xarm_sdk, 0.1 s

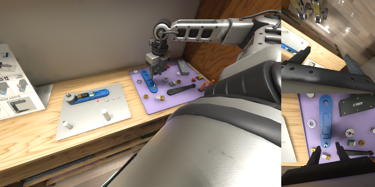R 351 -389 99, 1 0 -100, -16 -99 0, 48. L 300 310 353, 0 0 -100, 0 100 0, 110. Base. Head -42 50. Camera 97 -52 434, 48 -43 -77, -67 -74 0
right.set_servo_cartesian([351.1, -388.9, 98.9, -179.7, -0.2, -9.1])
right.set_gripper_position(372)
left.set_servo_cartesian([299.8, 309.9, 353.5, -179.9, 0.0, -179.9])
left.set_gripper_position(850)
base.move(0.0, 0.0, 0.0)
head.move(-42.1, 50.0)

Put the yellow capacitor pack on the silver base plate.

right.set_servo_cartesian([320.5, -447.2, 100.0, -180.1, 0.0, 7.9])
left.set_servo_cartesian([299.8, 309.9, 353.4, -180.0, 0.0, -179.9])
head.move(-42.0, 50.0)
